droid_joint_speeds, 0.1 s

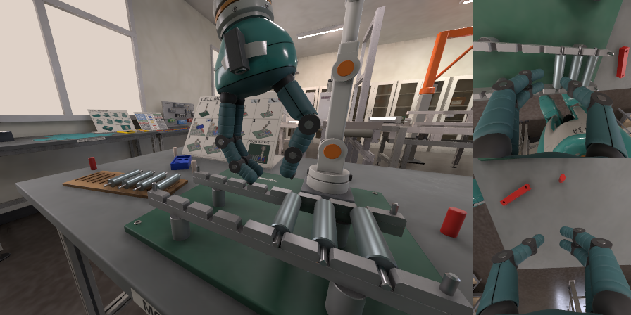R joints 94 130 -56 132 120 -89 60, 301 -402 193, 0 0 -100, 86 -51 0, 24, tips 0 -21 145, 12 20 146, -12 19 146. L joints 122 43 -81 113 -74 72 -25, 371 -48 104, -10 -19 -98, -47 -85 22, 25, tips 0 21 145, 12 -20 147, -12 -21 147. Torso joints 400. Base. Head -2 15. Camera 191 -3 163, 97 -3 -26, -3 -100 0

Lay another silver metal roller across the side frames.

[0.00, 0.01, -0.01, 0.00, 0.00, 0.01, -0.02, 0.81, 0.000, 0.000, 0.000, 0.000, 0.000, 0.000, 0.000, 0.000, 0.000, -0.11, 0.52, 0.00, -0.02, 0.03, 0.23, -0.39, 0.80, 0.000, 0.000, 0.000, 0.000, -0.006, 0.012, 0.000, 0.000, 0.000, 0.000, 0.000, 0.000, 0.00, 0.00, 0.00]
